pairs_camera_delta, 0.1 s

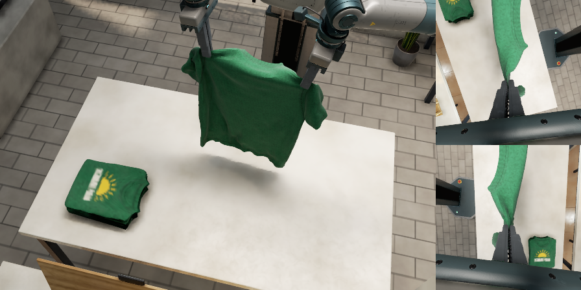R -29 -259 1252, 13 59 80, -38 77 -51, 3. L 234 -166 1197, -14 49 86, 37 -78 51, 3. Base. Camera 1405, 0 -55 -84

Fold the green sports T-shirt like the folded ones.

R: position x=+0 y=+0 z=+0 rotation rx=+0.0 ry=+0.0 rz=+0.1 grip=-2 | L: position x=+0 y=+0 z=+0 rotation rx=+0.0 ry=+0.1 rz=+0.1 grip=-2
